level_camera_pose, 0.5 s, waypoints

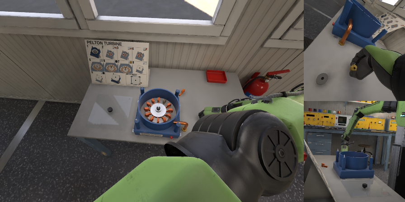R 323 727 327, 0 100 0, -92 0 40, 16, tips 15 30 124, 24 60 126, 6 63 125, -10 43 55. Base. Head -37 57. Camera 759, 0 84 54, 100 0 0
R581682332500600500408500540016t500500500i500500500m500500500r500500500 B500500500 E500500

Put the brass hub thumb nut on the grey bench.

R581686332500600500408500540002t502521492i497487495m500491496
